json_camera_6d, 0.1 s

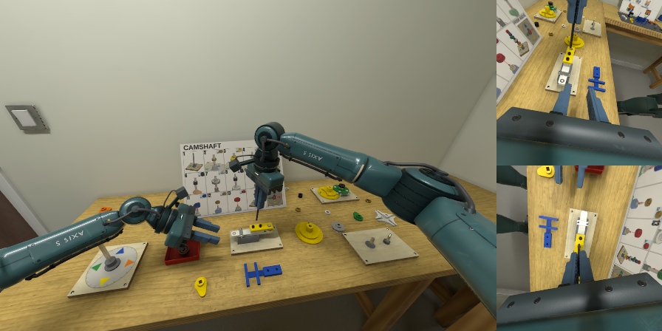R 33 113 497, -10 89 44, -51 -42 75, 4. L -96 196 473, 84 41 35, 15 45 -88, 30. Base. Camera 1315, 0 -89 -46
{"right": {"position": [0.033, 0.113, 0.497], "rotation": [-0.856, 0.153, -0.495, -0.509, -0.424, 0.749], "gripper": 0.004}, "left": {"position": [-0.096, 0.196, 0.473], "rotation": [0.521, -0.792, -0.320, 0.148, 0.453, -0.879], "gripper": 0.030}, "base": [0.000, 0.000, 0.000]}

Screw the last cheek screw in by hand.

{"right": {"position": [0.022, 0.117, 0.500], "rotation": [-0.841, 0.227, -0.490, -0.540, -0.396, 0.743], "gripper": 0.000}, "left": {"position": [-0.096, 0.196, 0.473], "rotation": [0.520, -0.792, -0.320, 0.148, 0.453, -0.879], "gripper": 0.030}, "base": [0.000, 0.000, 0.000]}
